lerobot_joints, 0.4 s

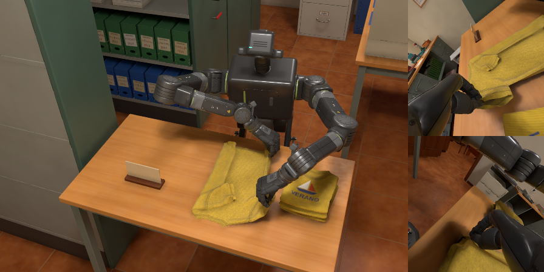R joints 130 23 -107 127 88 -31 25, 344 75 45, 1 9 -100, 11 99 9, 0, tips 16 47 123, 23 52 126, 7 48 125, -12 47 122, -28 49 109. L joints 110 22 -80 54 115 -80 -52, 651 92 92, 0 3 -100, -10 99 3, 0, tips 16 -41 125, 21 -54 126, 6 -49 125, -13 -47 122, -28 -49 109. Torso joints 131. Base. Camera 1717 157 1260, -75 -20 -64, -22 98 -5
{"right_j1.pos": 130.1, "right_j2.pos": 23.5, "right_j3.pos": -107.2, "right_j4.pos": 126.9, "right_j5.pos": 88.2, "right_j6.pos": -31.1, "right_j7.pos": 25.1, "right_grip.pos": 0, "right_thumb_x.pos": 15.6, "right_thumb_y.pos": 46.5, "right_thumb_z.pos": 123.3, "right_index_x.pos": 22.5, "right_index_y.pos": 51.8, "right_index_z.pos": 126.1, "right_middle_x.pos": 7.1, "right_middle_y.pos": 48.0, "right_middle_z.pos": 124.7, "right_ring_x.pos": -12.3, "right_ring_y.pos": 47.2, "right_ring_z.pos": 121.7, "right_little_x.pos": -27.6, "right_little_y.pos": 49.0, "right_little_z.pos": 109.1, "left_j1.pos": 109.8, "left_j2.pos": 22.3, "left_j3.pos": -80.1, "left_j4.pos": 53.6, "left_j5.pos": 114.7, "left_j6.pos": -80.2, "left_j7.pos": -52.1, "left_grip.pos": 0, "left_thumb_x.pos": 15.9, "left_thumb_y.pos": -41.3, "left_thumb_z.pos": 125.1, "left_index_x.pos": 21.0, "left_index_y.pos": -53.9, "left_index_z.pos": 126.3, "left_middle_x.pos": 6.1, "left_middle_y.pos": -49.2, "left_middle_z.pos": 125.1, "left_ring_x.pos": -12.6, "left_ring_y.pos": -46.9, "left_ring_z.pos": 121.8, "left_little_x.pos": -27.8, "left_little_y.pos": -48.8, "left_little_z.pos": 109.3, "t1.pos": 131.1, "forward.pos": 0.0, "left.pos": 0.0, "turn_left.pos": 0.0}

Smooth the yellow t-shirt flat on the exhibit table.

{"right_j1.pos": 130.3, "right_j2.pos": 26.9, "right_j3.pos": -106.9, "right_j4.pos": 129.2, "right_j5.pos": 88.0, "right_j6.pos": -30.2, "right_j7.pos": 24.2, "right_grip.pos": 0, "right_thumb_x.pos": 21.5, "right_thumb_y.pos": 85.5, "right_thumb_z.pos": 97.3, "right_index_x.pos": 17.9, "right_index_y.pos": 24.2, "right_index_z.pos": 111.0, "right_middle_x.pos": 4.9, "right_middle_y.pos": 37.6, "right_middle_z.pos": 117.7, "right_ring_x.pos": -12.2, "right_ring_y.pos": 47.8, "right_ring_z.pos": 121.7, "right_little_x.pos": -27.5, "right_little_y.pos": 49.5, "right_little_z.pos": 109.1, "left_j1.pos": 112.4, "left_j2.pos": 19.3, "left_j3.pos": -81.5, "left_j4.pos": 52.5, "left_j5.pos": 116.3, "left_j6.pos": -80.5, "left_j7.pos": -50.3, "left_grip.pos": 0, "left_thumb_x.pos": 21.5, "left_thumb_y.pos": -87.0, "left_thumb_z.pos": 95.9, "left_index_x.pos": 18.9, "left_index_y.pos": -26.1, "left_index_z.pos": 112.0, "left_middle_x.pos": 4.8, "left_middle_y.pos": -37.1, "left_middle_z.pos": 118.2, "left_ring_x.pos": -12.6, "left_ring_y.pos": -47.4, "left_ring_z.pos": 121.8, "left_little_x.pos": -27.7, "left_little_y.pos": -48.8, "left_little_z.pos": 109.3, "t1.pos": 130.9, "forward.pos": 0.0, "left.pos": 0.0, "turn_left.pos": 0.0}
